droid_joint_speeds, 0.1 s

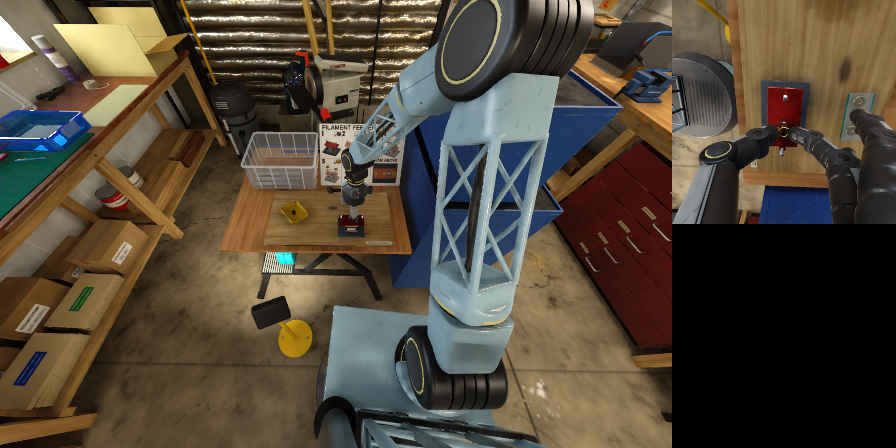R joints -7 32 17 118 -17 33 30, 591 204 130, -1 0 -100, 100 9 -1, 11, tips 0 -19 175, 30 94 176, 0 16 177, -30 95 177. Torso joints 480. Camera 12 211 871, 57 6 -82, 11 -99 0

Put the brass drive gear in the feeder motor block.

[-0.02, 0.04, -0.02, 0.00, -0.02, -0.03, 0.01, 1.00, 0.000, 0.000, 0.000, 0.000, 0.000, 0.000, 0.000, 0.000, 0.000, 0.000, 0.000, 0.000, 0.000]
